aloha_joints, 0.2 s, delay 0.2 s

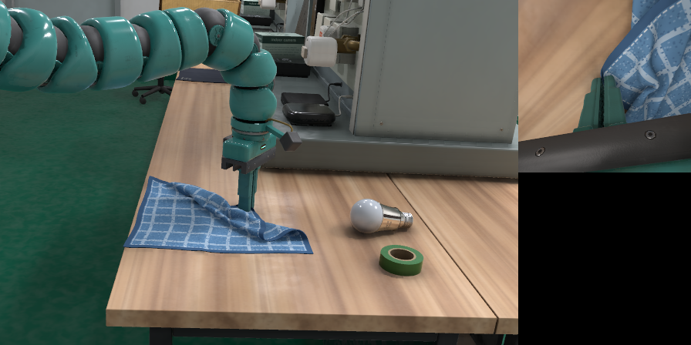R joints 50 18 -24 9 -26 -34 63, 699 -347 13, 0 0 -100, -97 -25 0, 2. Torso joints 661. Camera -44 -985 421, 73 60 -34, 66 -75 7
[0.874, 0.318, -0.422, 0.164, -0.462, -0.589, 1.093, 0.02, 0.661]

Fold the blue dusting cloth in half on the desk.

[0.842, 0.340, -0.397, 0.150, -0.391, -0.582, 1.147, 0.01, 0.660]
